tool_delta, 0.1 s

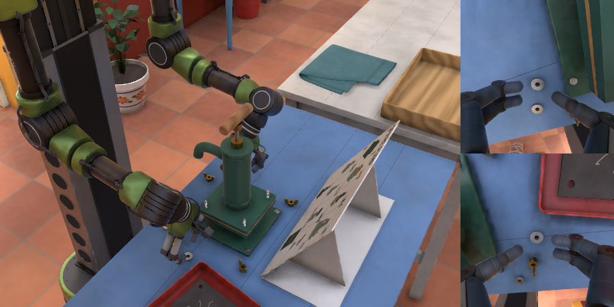R -121 945 755, 0 100 -1, -54 -1 -84, 40, tips 0 -29 130, 12 28 130, -12 30 132. L 26 945 1030, 0 100 0, -85 0 -53, 40, tips 0 29 130, 12 -28 131, -12 -28 131. Base. Camera 1737, -1 64 76, 100 1 0

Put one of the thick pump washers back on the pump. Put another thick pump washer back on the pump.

R501500511500500500498t500502500i500498500m500497499 L500501511500500500495t500498500i500502500m500502500 B500500500
